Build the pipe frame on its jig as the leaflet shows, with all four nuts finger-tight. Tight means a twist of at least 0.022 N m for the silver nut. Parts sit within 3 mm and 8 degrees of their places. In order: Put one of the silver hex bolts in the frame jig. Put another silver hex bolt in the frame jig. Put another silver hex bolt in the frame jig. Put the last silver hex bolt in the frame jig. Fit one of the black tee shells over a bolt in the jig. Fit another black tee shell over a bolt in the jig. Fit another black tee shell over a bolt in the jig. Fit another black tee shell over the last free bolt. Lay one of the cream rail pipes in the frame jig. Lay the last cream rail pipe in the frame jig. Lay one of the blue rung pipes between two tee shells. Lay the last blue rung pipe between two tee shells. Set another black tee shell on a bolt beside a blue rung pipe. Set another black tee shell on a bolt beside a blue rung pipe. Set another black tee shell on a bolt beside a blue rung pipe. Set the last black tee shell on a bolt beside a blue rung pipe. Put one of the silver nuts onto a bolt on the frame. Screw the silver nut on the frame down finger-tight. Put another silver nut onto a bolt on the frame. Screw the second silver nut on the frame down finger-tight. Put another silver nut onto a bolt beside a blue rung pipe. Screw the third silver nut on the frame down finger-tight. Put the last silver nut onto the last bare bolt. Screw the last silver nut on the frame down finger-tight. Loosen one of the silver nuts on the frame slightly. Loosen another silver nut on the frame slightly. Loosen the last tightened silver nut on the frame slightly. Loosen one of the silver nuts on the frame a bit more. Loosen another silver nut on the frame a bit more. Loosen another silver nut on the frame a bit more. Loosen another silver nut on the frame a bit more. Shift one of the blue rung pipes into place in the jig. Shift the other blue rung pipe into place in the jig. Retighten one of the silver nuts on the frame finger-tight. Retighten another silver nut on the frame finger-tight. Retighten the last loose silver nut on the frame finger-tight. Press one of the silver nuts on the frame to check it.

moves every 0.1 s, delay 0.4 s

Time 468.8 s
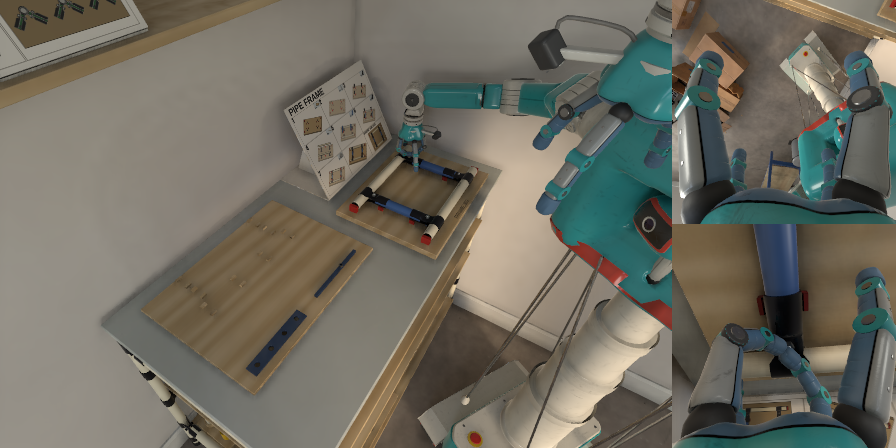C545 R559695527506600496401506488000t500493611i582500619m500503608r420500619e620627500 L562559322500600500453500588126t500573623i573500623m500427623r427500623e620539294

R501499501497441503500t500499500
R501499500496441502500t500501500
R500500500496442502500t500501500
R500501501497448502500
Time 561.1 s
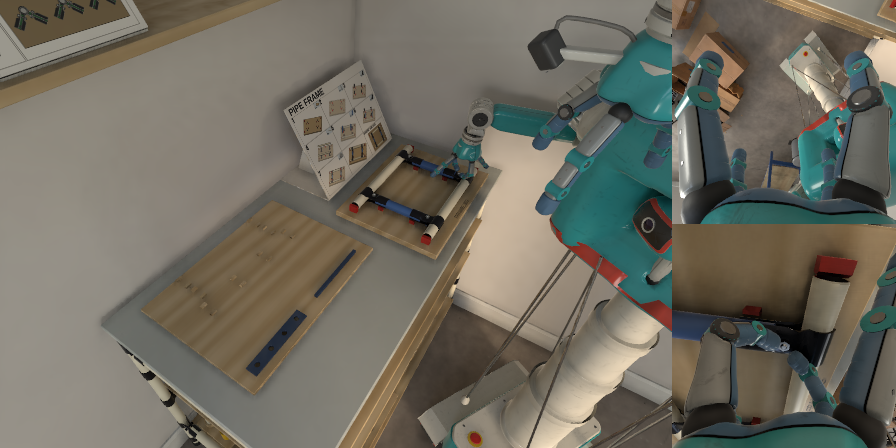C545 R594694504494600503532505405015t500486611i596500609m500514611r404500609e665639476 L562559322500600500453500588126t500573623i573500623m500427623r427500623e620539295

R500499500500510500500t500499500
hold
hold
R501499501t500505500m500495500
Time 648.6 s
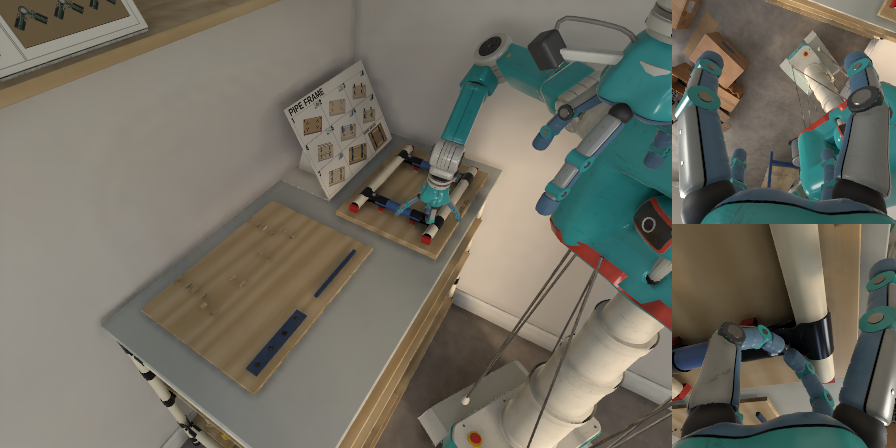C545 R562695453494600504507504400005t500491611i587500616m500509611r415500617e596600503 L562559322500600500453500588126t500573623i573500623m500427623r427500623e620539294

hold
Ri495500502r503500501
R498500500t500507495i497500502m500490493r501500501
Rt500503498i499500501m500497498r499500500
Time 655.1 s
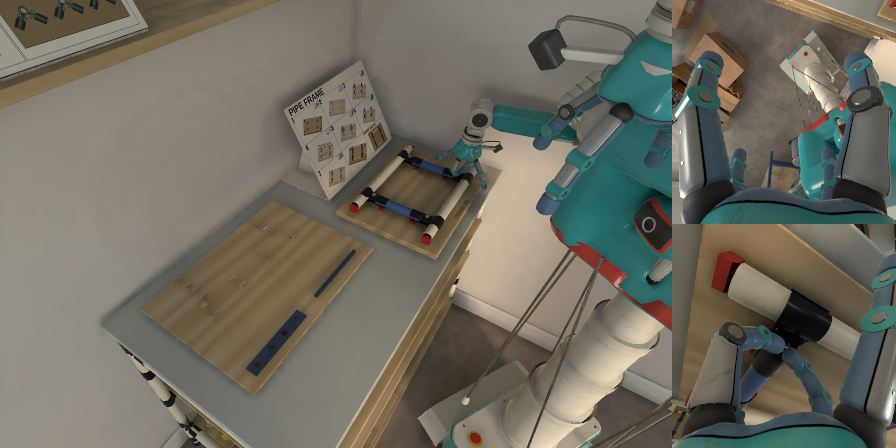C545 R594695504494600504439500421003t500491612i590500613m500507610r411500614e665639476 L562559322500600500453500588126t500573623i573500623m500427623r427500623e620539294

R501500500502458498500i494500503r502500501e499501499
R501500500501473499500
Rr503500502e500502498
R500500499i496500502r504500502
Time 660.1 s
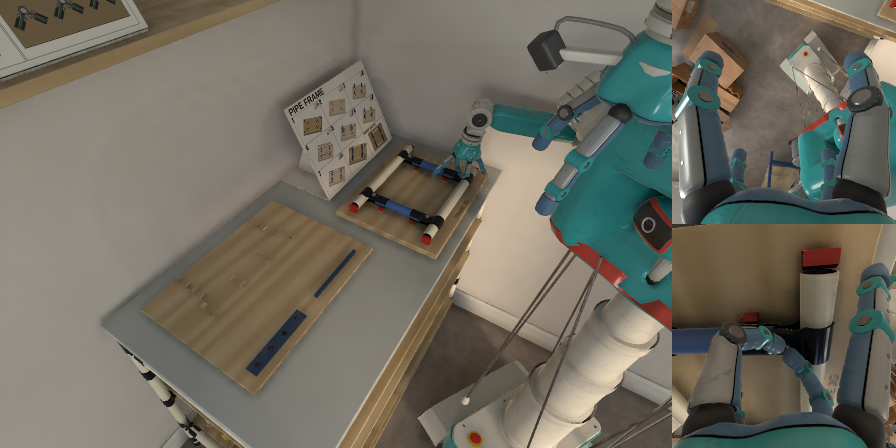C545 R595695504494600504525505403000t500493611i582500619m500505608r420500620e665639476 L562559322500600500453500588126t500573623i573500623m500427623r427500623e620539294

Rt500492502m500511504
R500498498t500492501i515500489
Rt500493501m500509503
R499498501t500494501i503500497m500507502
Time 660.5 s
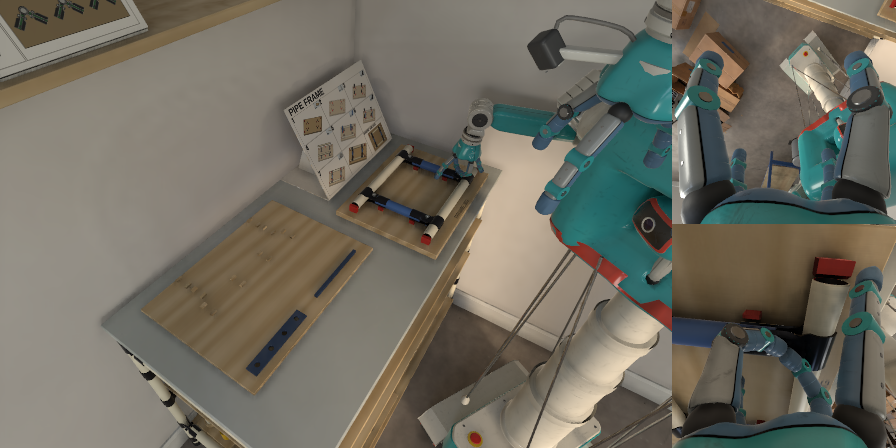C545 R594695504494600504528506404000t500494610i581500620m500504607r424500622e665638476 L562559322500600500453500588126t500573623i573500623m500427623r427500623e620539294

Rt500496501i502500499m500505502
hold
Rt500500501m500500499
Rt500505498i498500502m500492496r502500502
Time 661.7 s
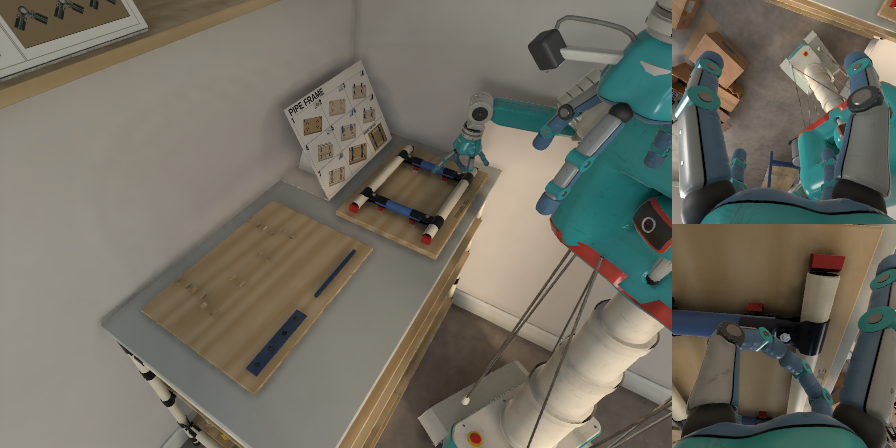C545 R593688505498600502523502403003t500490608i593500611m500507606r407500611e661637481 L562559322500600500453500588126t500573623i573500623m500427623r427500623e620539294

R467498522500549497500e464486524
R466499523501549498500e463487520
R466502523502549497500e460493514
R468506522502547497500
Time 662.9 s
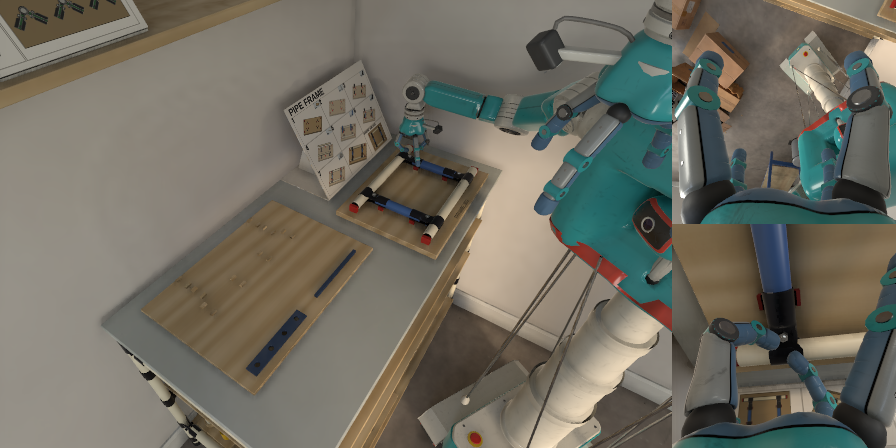C545 R558691527506600496401506492015t500485611i596500609m500514611r404500608e619638494 L562559322500600500453500588126t500573623i573500623m500427623r427500623e620539294

R500511501
R500508501
hold
Rt500500501
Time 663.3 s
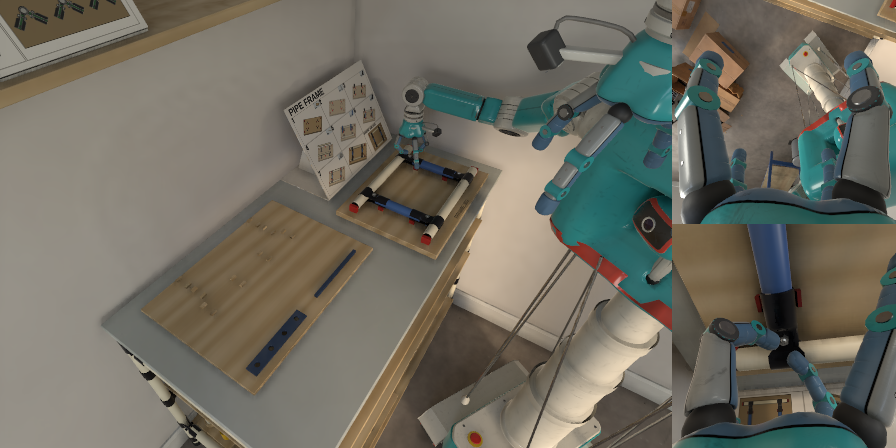C545 R558692527506600496401506492015t500485611i596500609m500514611r404500608e619638494 L562559322500600500453500588126t500573623i573500623m500427623r427500623e620539294

hold
R500500500t500503501m500496500
Rt500504501
Rm500495500
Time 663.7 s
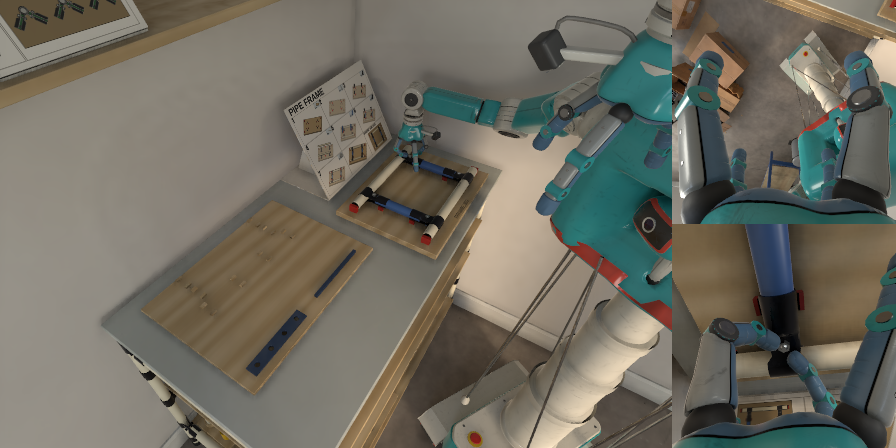C545 R558694527506600496401505492014t500486610i596500609m500514611r404500608e618639493 L562559322500600500453500588126t500573623i573500623m500427623r427500623e620539294

Rt500503501m500495500
R500500500500498500500t500503501m500495500
Rt500504501m500501500
R501501500499495500500t500504501
R501501500498479501500t500503497i499500501m500491494r501500501
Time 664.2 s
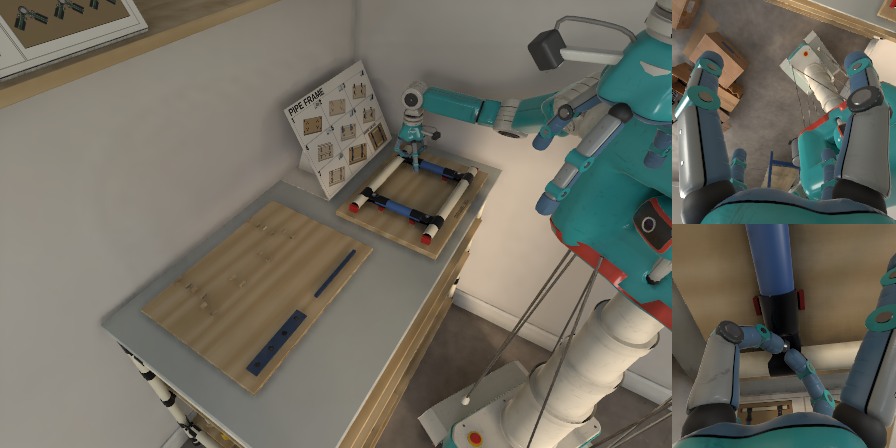C545 R558695527506600497400505492006t500491610i596500609m500510611r404500608e618639493 L562559322500600500453500588126t500573623i573500623m500427623r427500623e620539294

R500501499498462501500t500507494i495500504m500482487r504500503
R500500499497455501500t500510490m500477480r505500504
R501500500497454502500i495500504m500478481r505500504
R501500500497454502500i495500504r505500504
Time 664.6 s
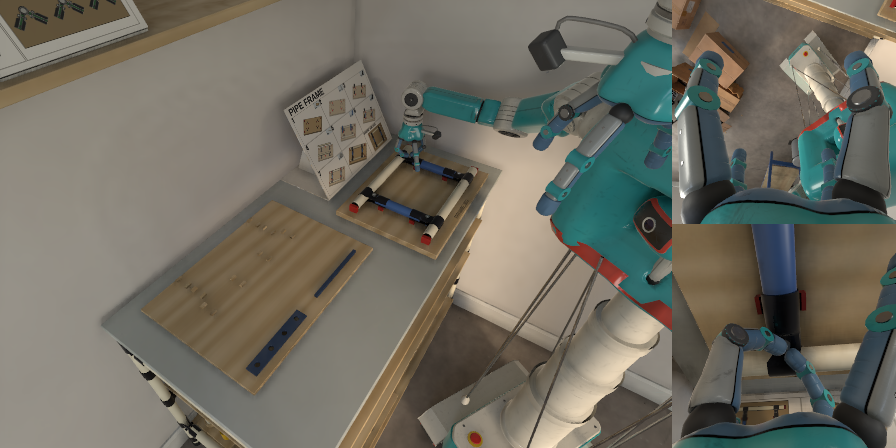C545 R558695527506600496402505483003t500494611i596500609m500511612r404500608e618639493 L562559322500600500453500588126t500573623i573500623m500427623r427500623e620539294

R500500501497454502500i495500504r505500504
R500500501497454502500i494500504r506500504
R500500500498454502500i494500504r506500504
R500500500498454502500i494500504r506500504
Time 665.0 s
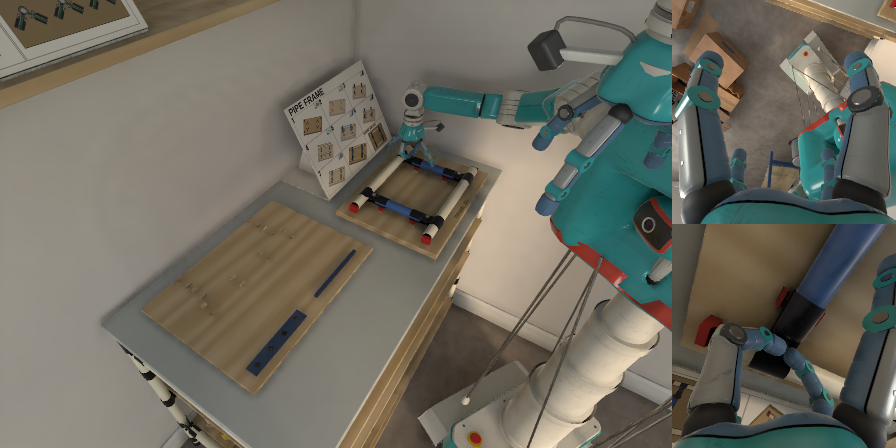C545 R558695527506600496440501420002t500493610i590500613m500509611r409500613e620633497 L562559322500600500453500588126t500573623i573500623m500427623r427500623e620539294

R500500500497457501500i494500503r506500503
R500501500498473501500i495500503r506500503
R501501500499490500500r506500503
Ri496500502r505500502
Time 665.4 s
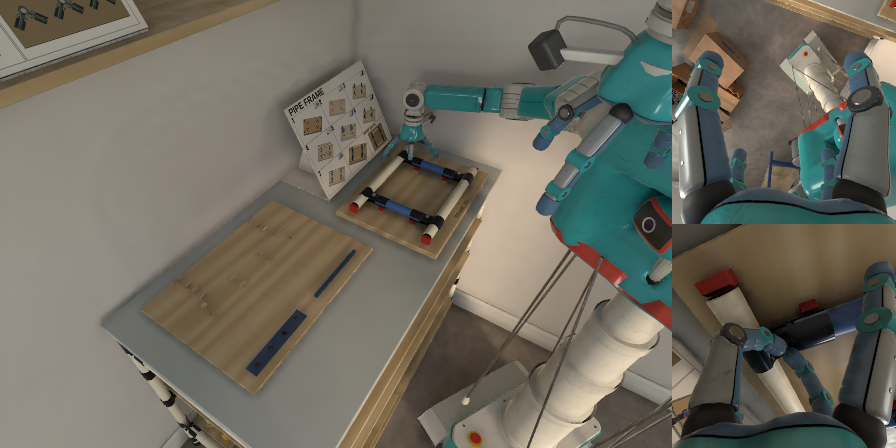C545 R558695527505600497505496400002t500493610i584500618m500509612r416500617e620629499 L562559322500600500453500588126t500573623i573500623m500427623r427500623e620539294

Ri498500501
Rt500509493i499500500m500483486r501500501
R502500500t500503498i501500499m500494496r498500500
Rt500499500i502500499m500501500r498500499
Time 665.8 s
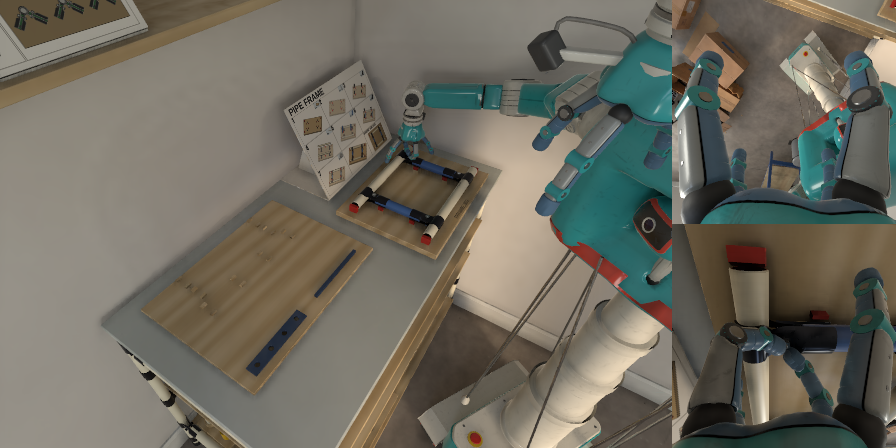C545 R558695527506600496528495404002t500493610i579500621m500509612r423500621e620627500 L562559322500600500453500588126t500573623i573500623m500427623r427500623e620539294

R502499500t500498500m500502500
Rt500496500m500504500
R502498500t500495500m500506500
Rt500493501i508500495m500507500r491500495
Ri511500493m500507501r489500494
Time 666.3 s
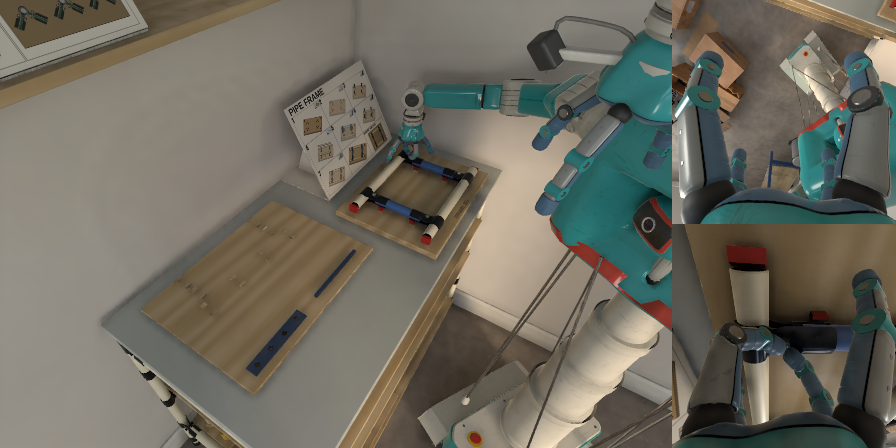C545 R558695527506600496528495404003t500492610i579500620m500509611r423500621e620627500 L562559322500600500453500588126t500573623i573500623m500427623r427500623e620539294

Rt500496502i511500493m500507502r486500491
Rt500499501i510500493r489500492
Rt500501500i507500495m500503501
Rt500501500m500502501r495500497
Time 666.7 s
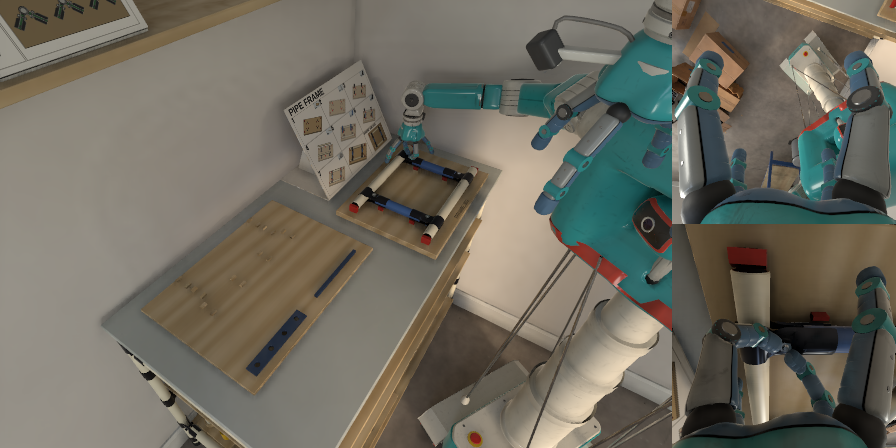C545 R558695527506600496528495404014t500486610i585500617m500513610r416500617e620627500 L562559322500600500453500588126t500573623i573500623m500427623r427500623e620539294

R500500500t500501500
Ri502500498m500501501r498500499
Ri501500499m500500501
Rt500503498m500497498
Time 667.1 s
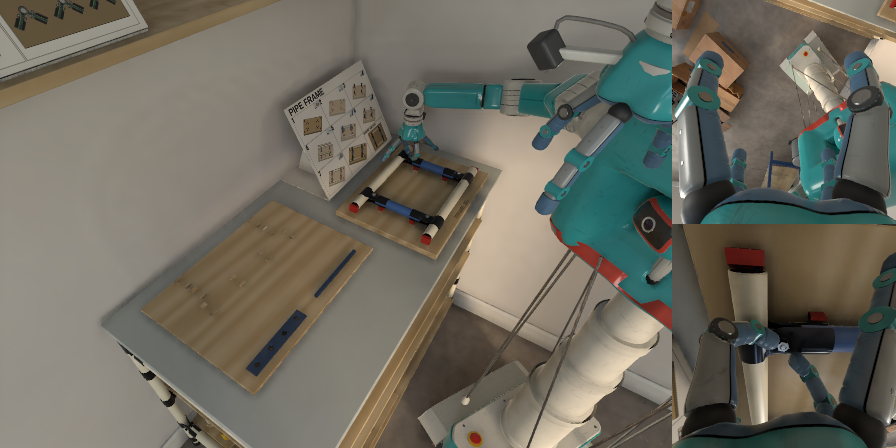C545 R558694527506600496528494404017t500485611i595500610m500516611r405500609e620627500 L562559322500600500453500588126t500573623i573500623m500427623r427500623e620539294

Rt500506496i495500504m500491495r503500503
R500499501501513500500t500509494m500487492r506500505
R500497501502537499500t500506496i495500504m500490494r507500505e500509496
R500496500503553498500t500495504i503500497m500505505r498500498
R500497500504557498500t500492505i505500496
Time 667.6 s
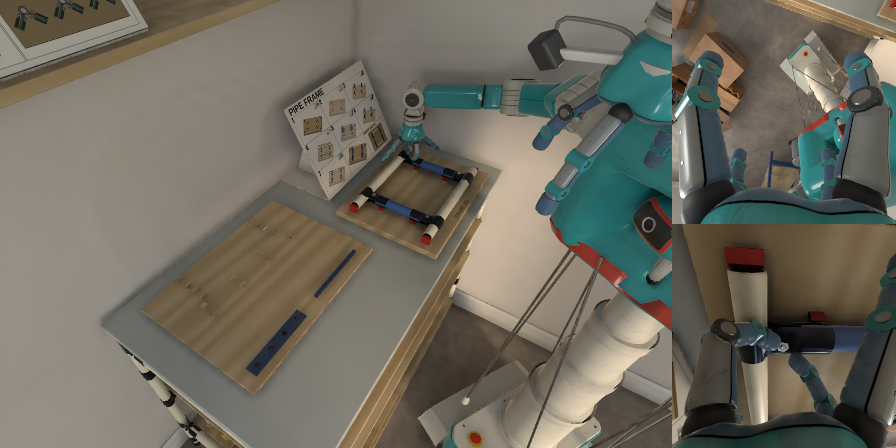C545 R558695527506600496528494404012t500488609i595500609m500513609r404500609e620627500 L562559322500600500453500588126t500573623i573500623m500427623r427500623e620539294

R500498500504558498500
R500499500503558498500m500504502
R500499500503558498500
R501500501503558497500e494516490
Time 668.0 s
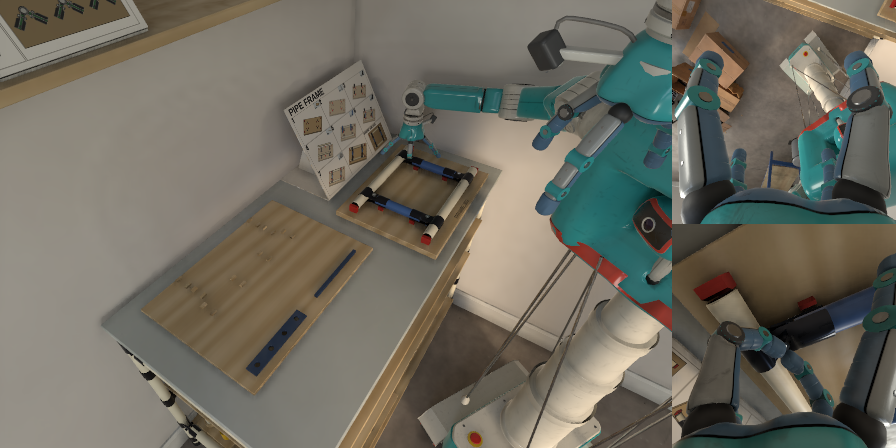C545 R558694527506600496460499408008t500489610i594500610m500510609r406500611e620632498 L562559322500600500453500588126t500573623i573500623m500427623r427500623e620539294

R500501500502545498500
R500500500501521499500
Rt500500501
hold
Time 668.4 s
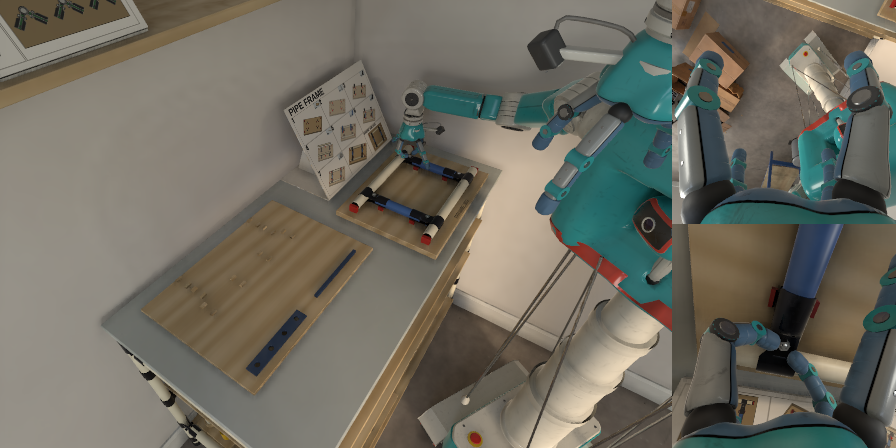C545 R558694527506600496404505473015t500486611i597500608m500514611r404500609e619638494 L562559322500600500453500588126t500573623i573500623m500427623r427500623e620539294

R501500500500500500500
hold
R500500500t500499502
Rt500504501m500495500
R500501500
R500502500500499500500t500504500m500495500
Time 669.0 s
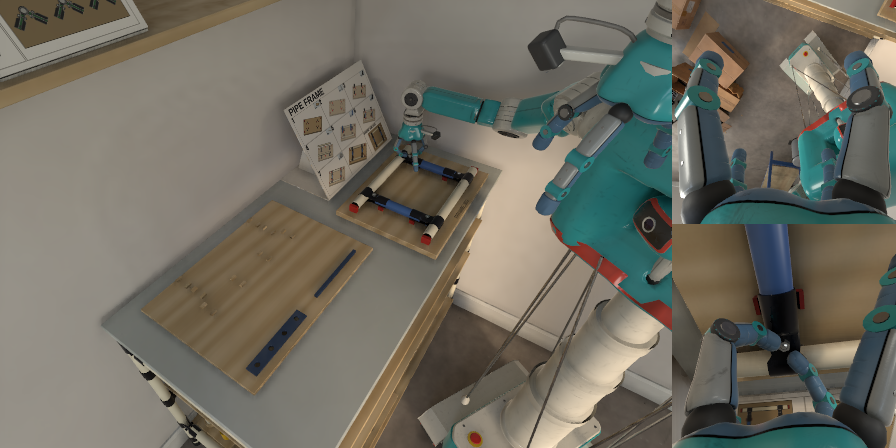C545 R558694527506600496400505492014t500487610i597500608m500514611r404500609e618639493 L562559322500600500453500588126t500573623i573500623m500427623r427500623e620539294

R500501500500498500500t500504501m500495500
R500501500500497500500t500504501m500495500
R501501500500497500500t500500501m500499500
R501502500499487500500t500502498i499500501m500494495r501500501
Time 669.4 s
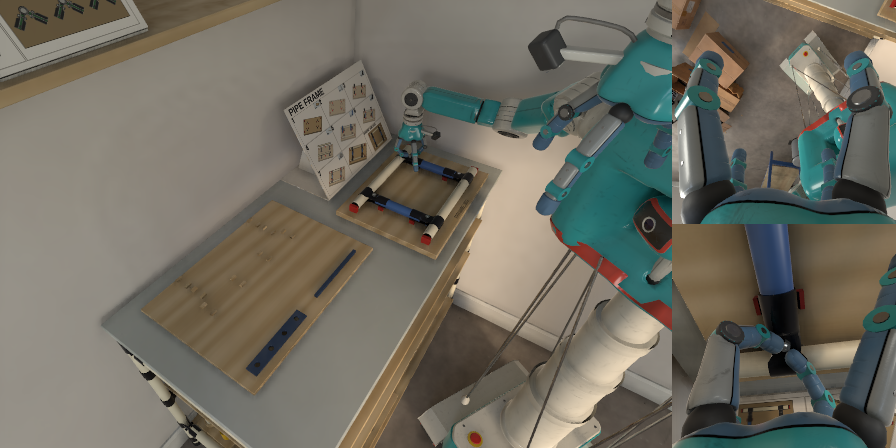C545 R558695527506600496400505492005t500491610i597500608m500510611r404500609e618639493 L562559322500600500453500588126t500573623i573500623m500427623r427500623e620539294

R501502500498470501500t500505495i496500503m500489490r505500504
R501501500497458501500t500507494i495500505m500485488
R501501500497454501500i495500504m500486489r505500504
R501501500497453502500i495500504r505500504
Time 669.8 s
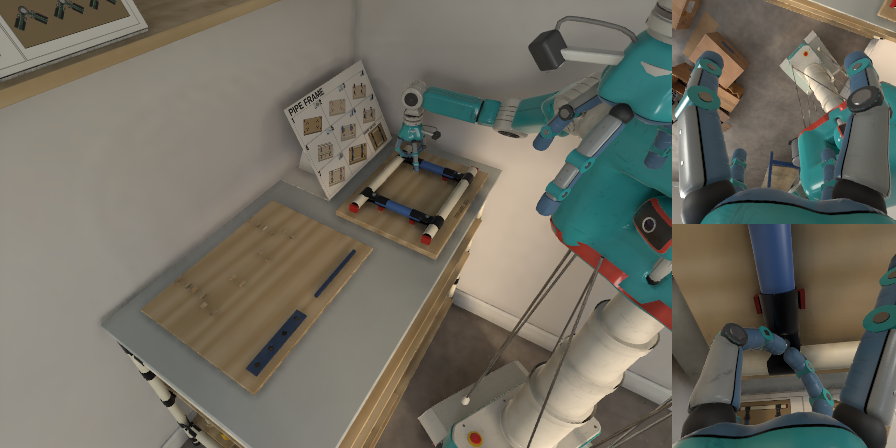C545 R558695527506600496402505483003t500492610i597500608m500509612r404500609e618638494 L562559322500600500453500588126t500573623i573500623m500427623r427500623e620539294

R500500500497453502500i495500504r505500504
R500500501497453502500i495500504r506500504
R500500501497453502500i494500504r506500504
R500500500497453502500r506500504
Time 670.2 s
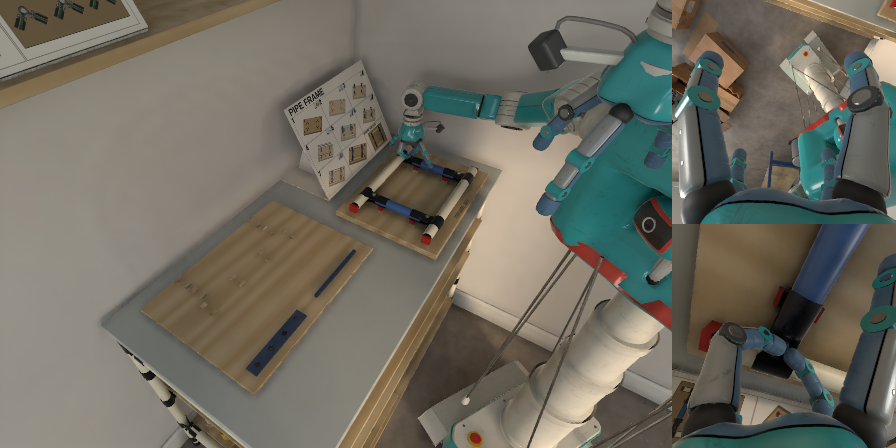C545 R558695527506600496432501426003t500493609i591500613m500509611r410500614e619634496 L562559322500600500453500588126t500573623i573500623m500427623r427500623e620539294

R500500500497453502500t500506496i497500502m500486489r506500503
R500500500498463502500i497500502r504500502
R500500501499482501500
Ri498500501r503500501
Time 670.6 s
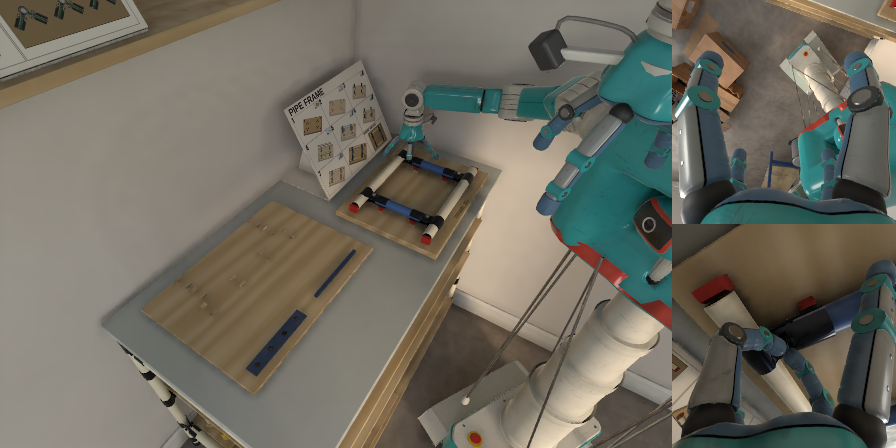C545 R558695527506600496495496400003t500493609i584500618m500509611r417500618e620629499 L562559322500600500453500588126t500573623i573500623m500427623r427500623e620539294

hold
hold
R501500500t500503498m500492495
Rt500499500m500499500r498500499
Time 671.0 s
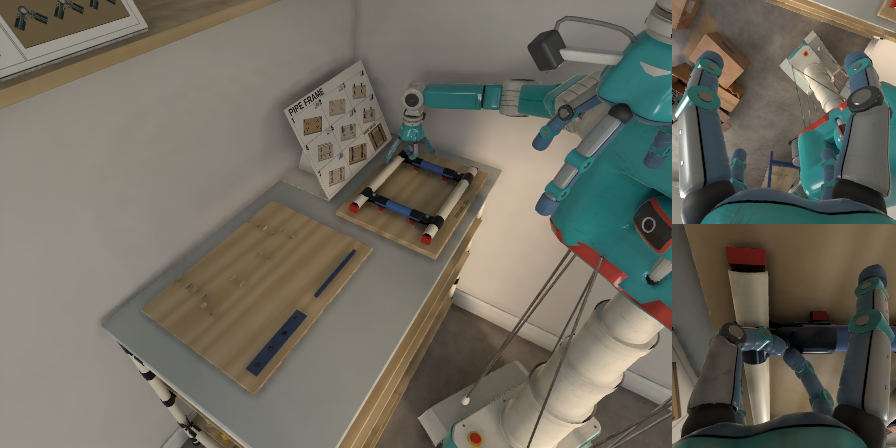C545 R558695527506600496527495404003t500493610i581500620m500509611r423500621e620628500 L562559322500600500453500588126t500573623i573500623m500427623r427500623e620539294

R501499500500500500500t500498500m500502500
Rt500497500m500503500
Rt500496500m500505500r499500500
Rt500496501
R501498500t500496501m500505501
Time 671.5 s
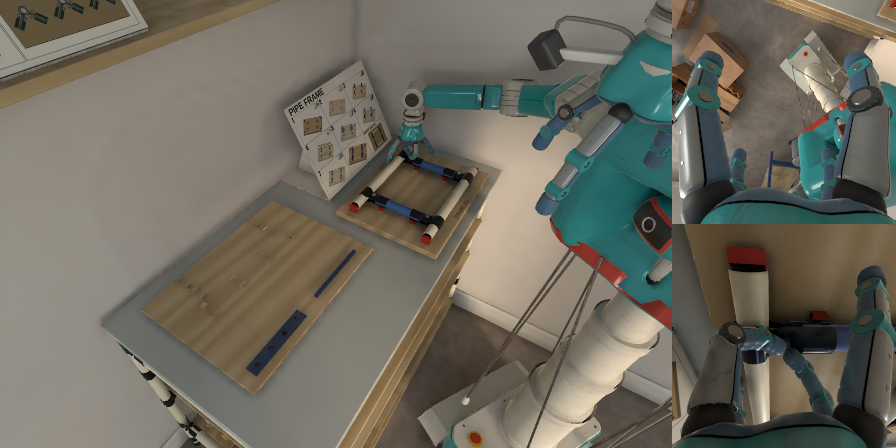C545 R558695527506600496527495404003t500492609i582500619m500509611r422500621e620628500 L562559322500600500453500588126t500573623i573500623m500427623r427500623e620539294

Rm500506502
R502497500
R504490498i501500500r499500499
R508482494501501501500t500501500m500503501
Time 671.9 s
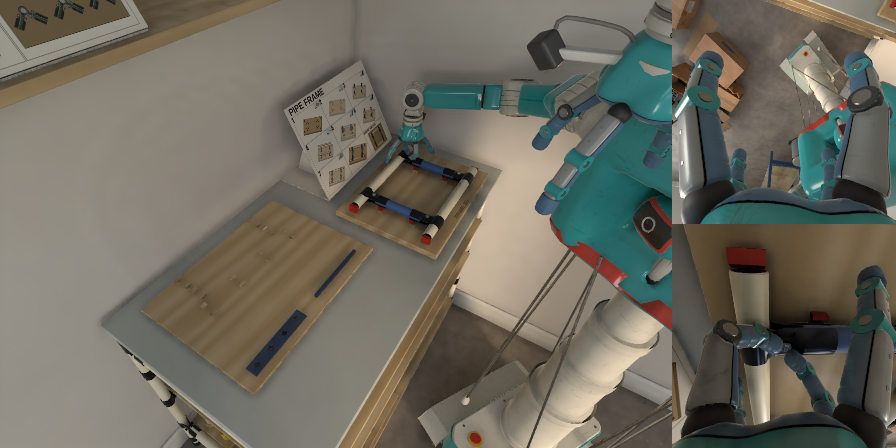C545 R558695527506600496527495404009t500488610i582500619m500511610r421500620e620628500 L562559322500600500453500588126t500573623i573500623m500427623r427500623e620539294

R517479488502503503500t500500501i506500496m500499500r492500495
R525479484502504504500i509500494r488500493
R523483486502503503500t500499501i507500495r487500492
R516488490501502502500i506500495r491500493e523500495
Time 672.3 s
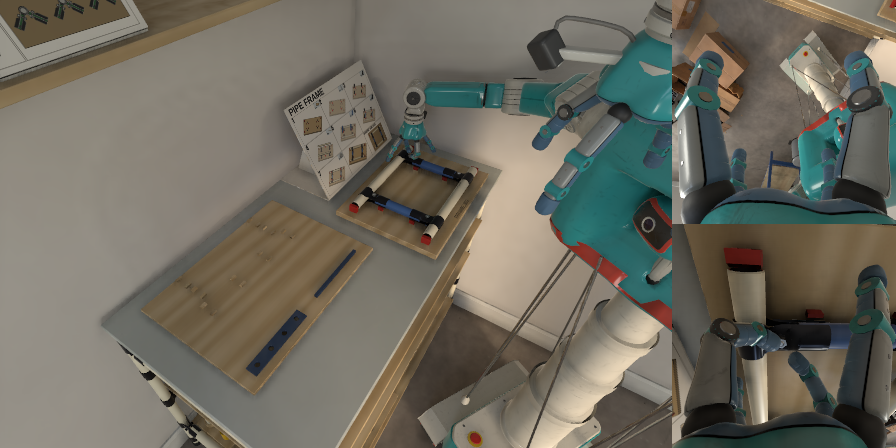C545 R560691526505600497527496404016t500487610i583500619m500516611r421500620e623626500 L562559322500600500453500588126t500573623i573500623m500427623r427500623e620539294

R507494495r495500495
Ri503500497r497500497
R500499500500500500500
hold
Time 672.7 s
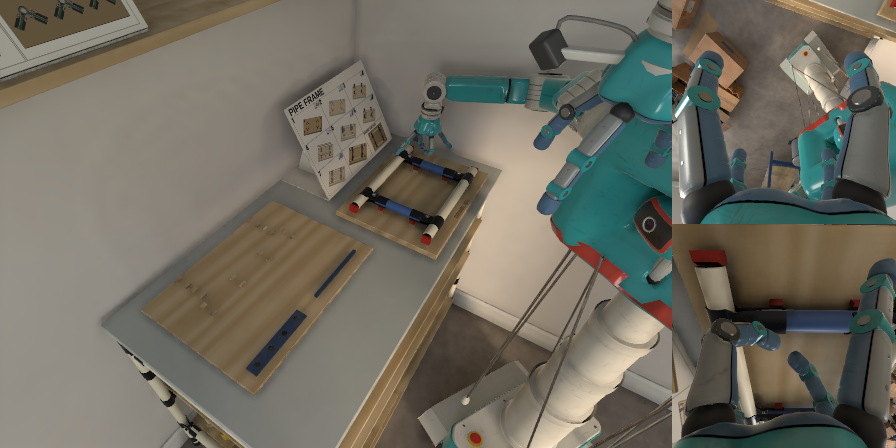C545 R569684520500600500522500403015t500486611i589500614m500514611r407500612e638624499 L562559322500600500453500588126t500573623i573500623m500427623r427500623e620539294

Ri508500493
Rt500493506i505500496m500507506r499500499
Rt500479512i497500502m500525513r506500504
Rt500457514i487500508m500542514r514500509
R501498500t500452507i483500509m500549506r517500509
Rt500465500i488500505m500535500r511500505
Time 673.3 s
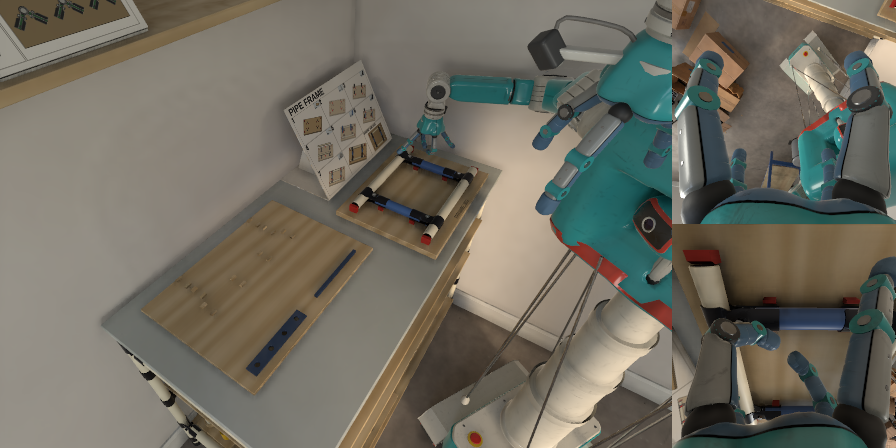C545 R569684520500600500522500402017t500485612i591500613m500515612r408500612e638624499 L562559322500600500453500588126t500573623i573500623m500427623r427500623e620539294

Rt500480496i495500501m500521496
hold
Rr499500499
R502499499t500504500i497500499m500497499r503500499
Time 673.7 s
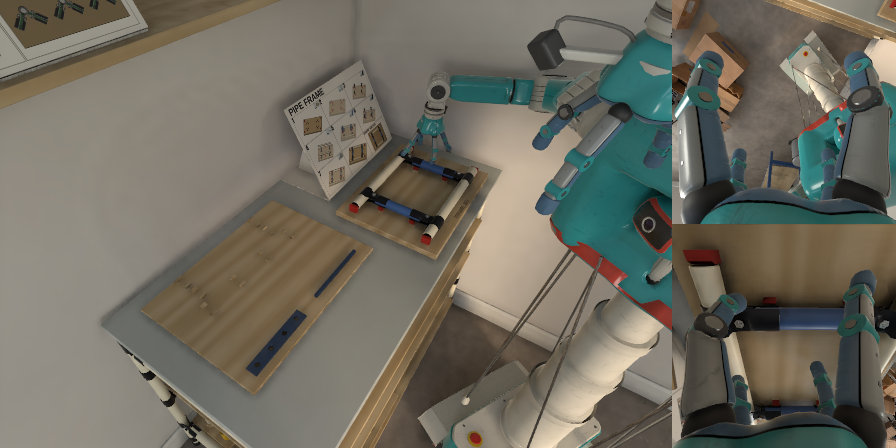C545 R569684520500600500522500402115t500435625i574500624m500564626r427500624e638624499 L562559322500600500453500588126t500573623i573500623m500427623r427500623e620539294

R511500493t500513500i488500500m500488500r512500500
R520502488t500513500i488500500m500488500e520507491
R518508489t500510500i489500500m500488500r511500500e517516487
R511513493t500506500i489500500m500489500r510500500e509516489
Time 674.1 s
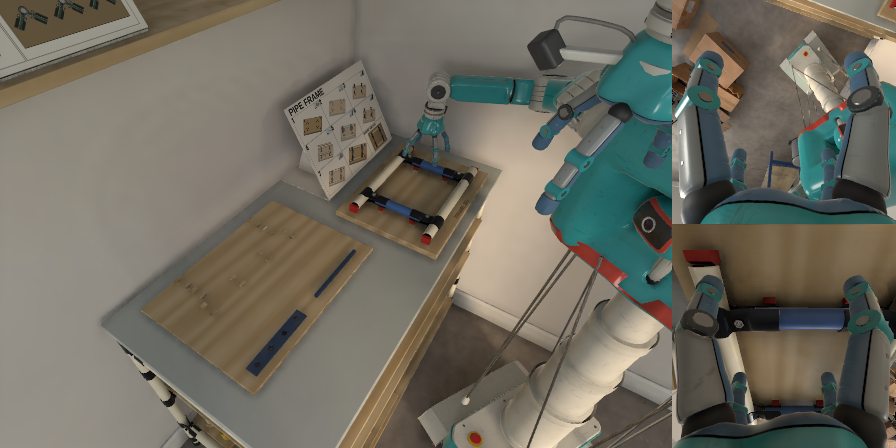C545 R570684520500600500522500402126t500428623i571500623m500571623r428500624e639624499 L562559322500600500453500588126t500573623i573500623m500427623r427500623e620539294

R505510497t500504500i489500500m500488500r511500500
Rt500504500i489500500m500488500r510500500
Rt500505500i489500500m500488500r510500500
Rt500507500i488500500m500488500r511500500
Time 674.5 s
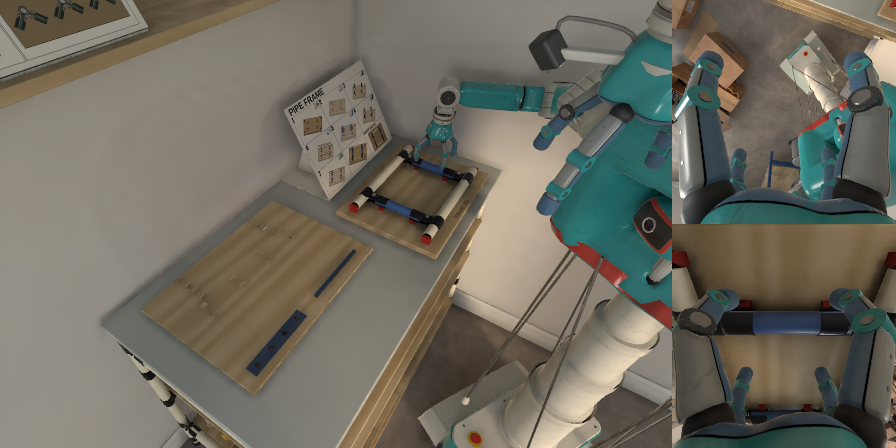C545 R577688515500600500522500402100t500443623i557500623m500556623r443500624e646629495 L562559322500600500453500588126t500573623i573500623m500427623r427500623e620539295

Rt500509500i489500500m500494500r511500500
Rt500509500i495500500m500495500r506500500
Rt500509500i496500500m500496500r505500500
Rt500507500i499500500m500499500r501500500
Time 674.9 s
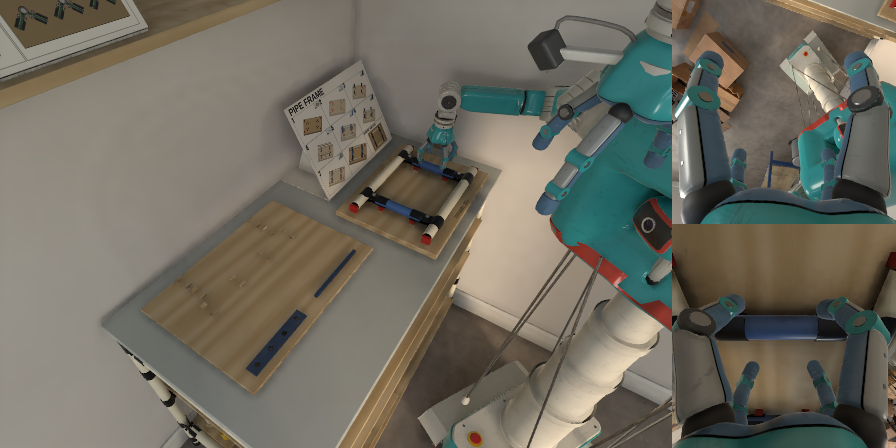C545 R577689515500600500522500402080t500449623i544500623m500542623r455500624e646630494 L562559322500600500453500588126t500573623i573500623m500427623r427500623e620539295

Rt500508499i485500497m500486497r515500497
Rt500503500i498500500m500499500r503500500
R500500500t500508498i489500497m500489497r512500497
R499508500t500501500i505500501m500505501r495500501
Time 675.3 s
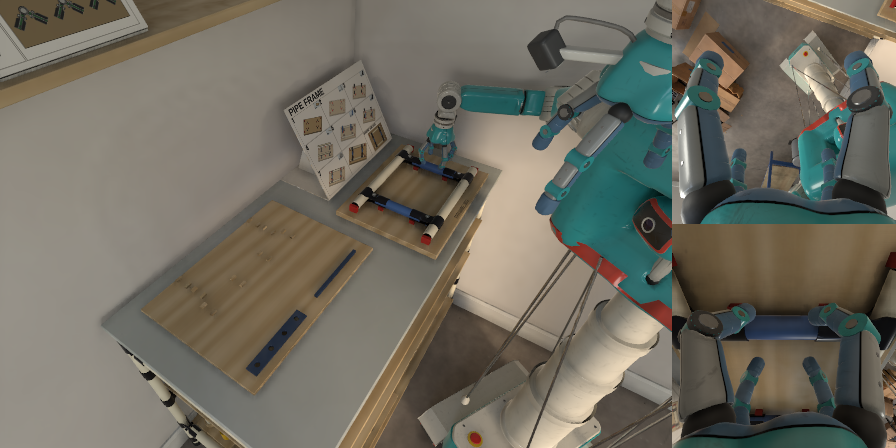C545 R577689515500600500522500402064t500460623i537500623m500537623r462500624e646630494 L562559322500600500453500588126t500573623i573500623m500427623r427500623e620539295

R499516500
R500517500
R500513500r497500500
R501507500
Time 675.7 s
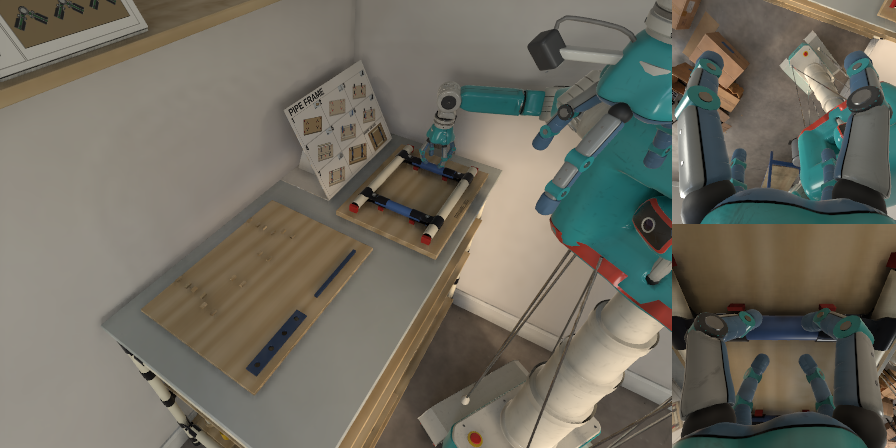C545 R577691515500600500522500402049t500467622i529500622m500529622r471500622e646630494 L562559322500600500453500588126t500573623i573500623m500427623r427500623e620539295

Ri501500500
hold
hold
Rt500504500i495500500m500495500r505500500
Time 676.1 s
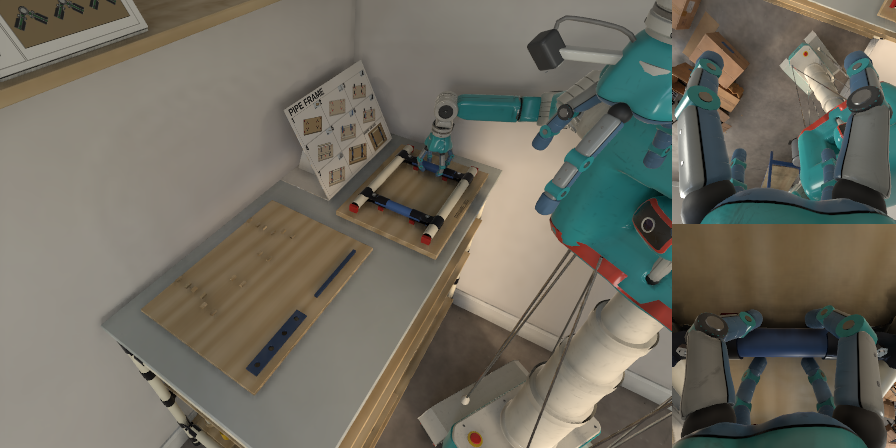C545 R577697515500600500522500402057t500465623i535500623m500536623r464500623e645633493 L562559322500600500453500588126t500573623i573500623m500427623r427500623e620539295

hold
Rt500504500i495500500m500495500r505500500
Rt500504500i495500500m500495500r505500500
Rt500504500i495500500m500495500r505500500
Rt500504500i495500500m500495500r505500500
Rt500504500i495500500m500495500r505500500
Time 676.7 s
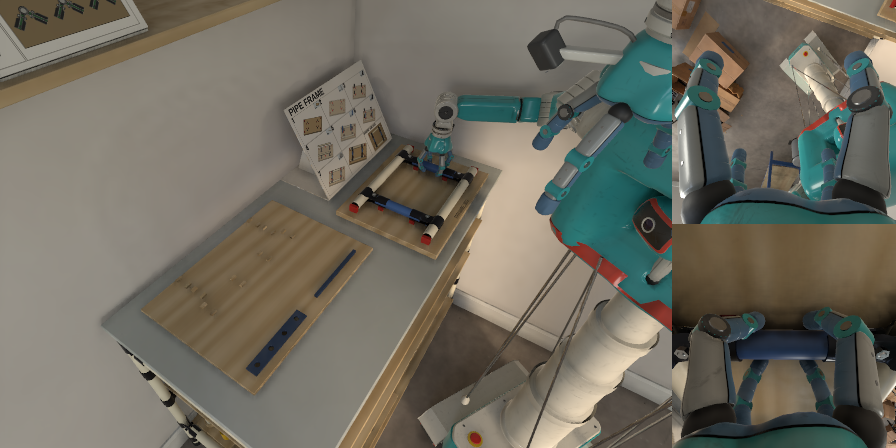C545 R577697515500600500522500402050t500468623i531500623m500531623r469500623e645633493 L562559322500600500453500588126t500573623i573500623m500427623r427500623e620539295

Rt500504500i499500500m500500499r500500499
Rt500503499i494500498m500494498r506500498
Rt500507497i487500495m500487495r513500495
Rt500509496i484500493m500483494r517500494
Rt500510496i483500493m500483493r517500493
R500498500r516500494
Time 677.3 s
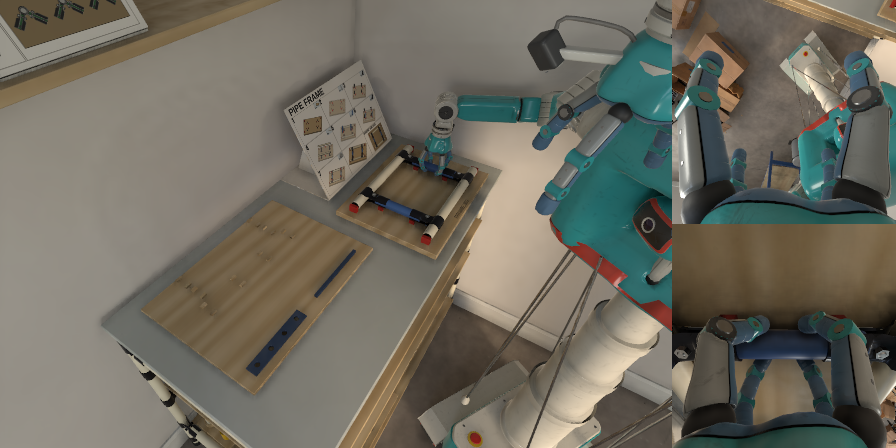C545 R577697515500600500522500402042t500473623i527500624m500528623r472500623e645633493 L562559322500600500453500588126t500573623i573500623m500427623r427500623e620539295

R499498501i484500494m500484494
R498498501
R498497502
hold
hold
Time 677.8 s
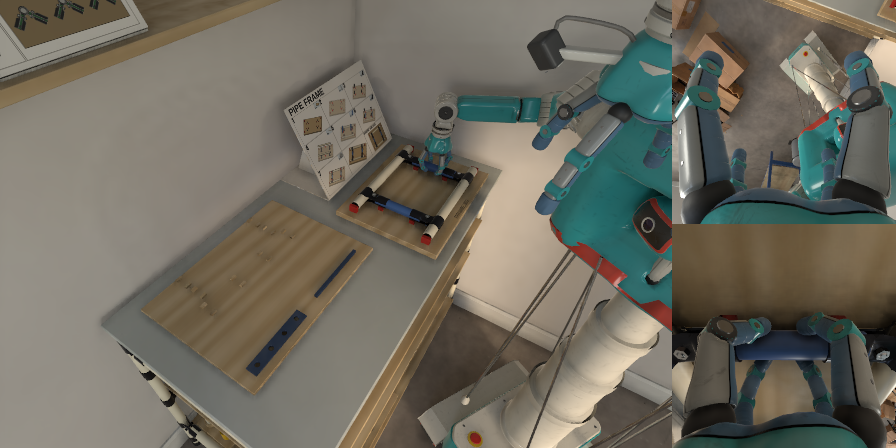C545 R577697515500600500522500402038t500474622i525500623m500526622r474500622e645633493 L562559322500600500453500588126t500573623i573500623m500427623r427500623e620539295

R500498500
hold
hold
hold
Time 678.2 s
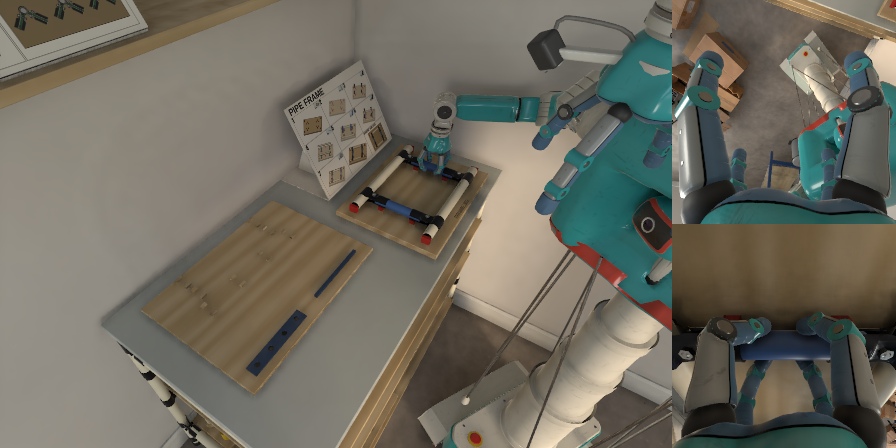C545 R576697516500600500522500402038t500474622i525500623m500526623r474500622e644633493 L562559322500600500453500588126t500573623i573500623m500427623r427500623e620539295

hold
R500497500
hold
R500497500
hold
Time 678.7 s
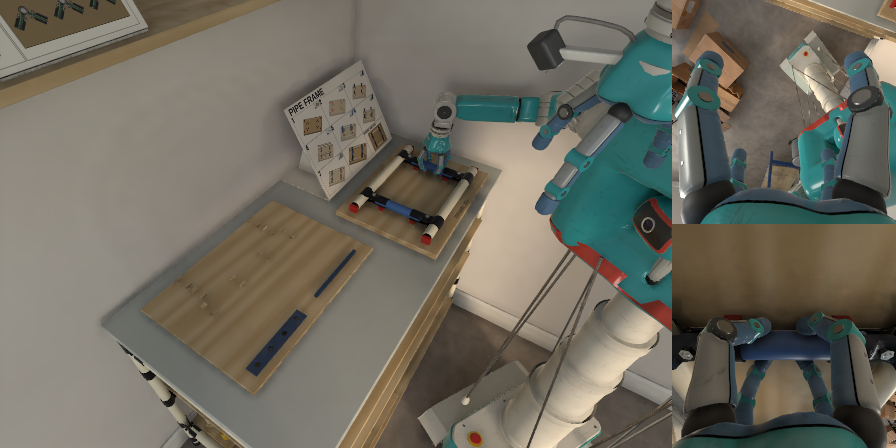C545 R576697516500600500522500402038t500474622i525500623m500526623r474500622e644633493 L562559322500600500453500588126t500573623i573500623m500427623r427500623e620539295

hold
Rt500505498i492500497m500492497r508500497
Rt500500499i499500500m500499500r501500500
Rt500498500i501500500m500501500r499500500
Rt500497500i502500500m500502500r498500500
Rt500497501i503500500m500503500r497500500
Rt500493501i509500500m500507500r492500500
Rt500493501i510500500m500508500r492500500
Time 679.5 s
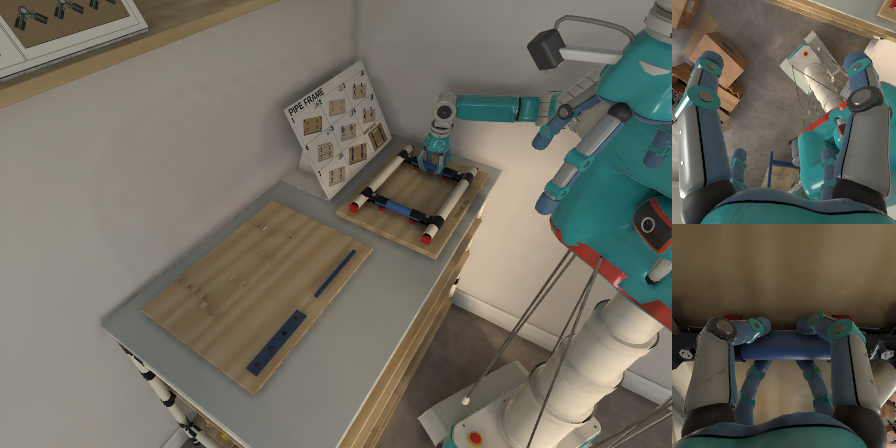C545 R576697516500600500522500402040t500473622i526500623m500527623r473500623e644633493 L562559322500600500453500588126t500573623i573500623m500427623r427500623e620539295

Rt500495500i506500500m500505500r494500500
hold
hold
R500493500
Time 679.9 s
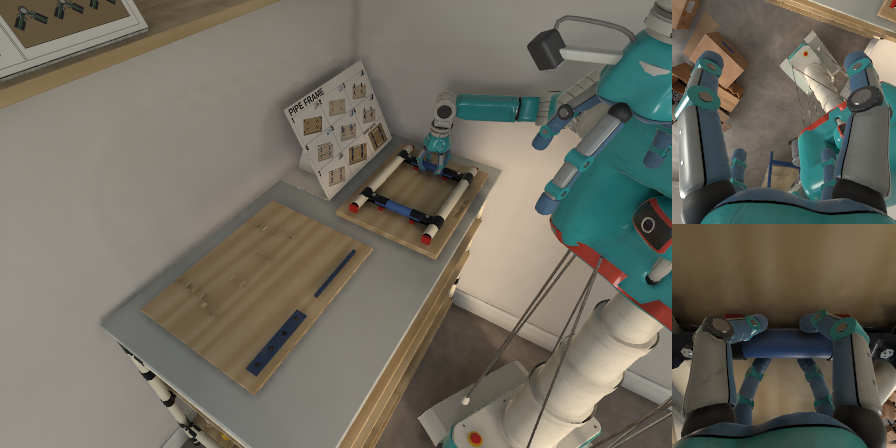C545 R576696516500600500522500402051t500468623i532500623m500532623r468500623e644633493 L562559322500600500453500588126t500573623i573500623m500427623r427500623e620539295

R500483500
R497474494
R491471485
R482475473e491500503
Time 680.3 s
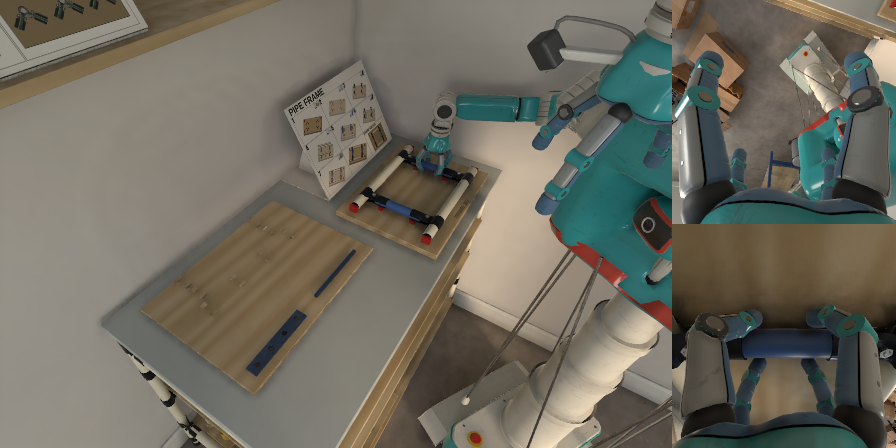C545 R576696516500600500522500402057t500464623i536500623m500535623r464500623e644632493 L562559322500600500453500588126t500573623i573500623m500427623r427500623e620539295

R473484460
R468491452
R467495450
R467497449
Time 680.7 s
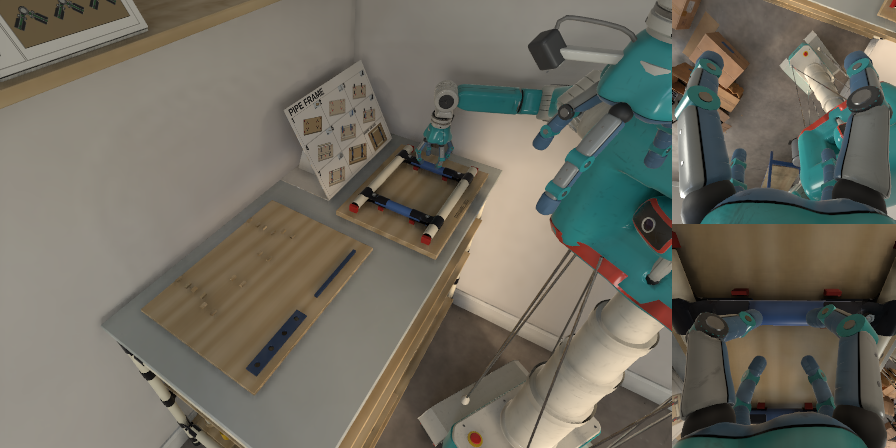C545 R571685509500600500522500402057t500464623i536500623m500535623r464500623e643630495 L562559322500600500453500588126t500573623i573500623m500427623r427500623e620539295

R468501450
R469503452e460506500
R471504455e460505498
R477506465
